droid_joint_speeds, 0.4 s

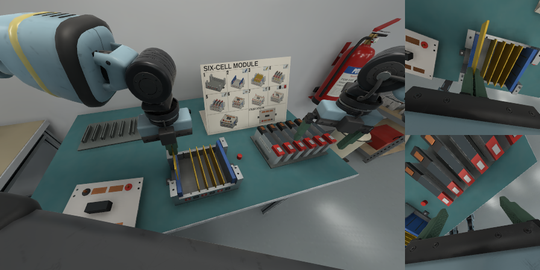R joints 122 54 -87 102 -84 97 -125, 501 -297 162, -1 0 -100, -12 -99 0, 110. L joints 143 36 -108 122 110 -78 104, 393 130 167, -1 1 -100, 40 -92 -1, 2. Torso joints 420. Base. Head 9 48. Camera 185 12 477, 66 11 -74, 16 -99 0

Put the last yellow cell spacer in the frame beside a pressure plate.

[0.00, 0.00, 0.00, 0.00, 0.00, 0.00, 0.00, 0.00, -0.19, -0.25, -0.12, 0.02, -0.24, 0.23, 0.26, 1.00, 0.001, 0.000, 0.000, 0.000, 0.00, 0.00]
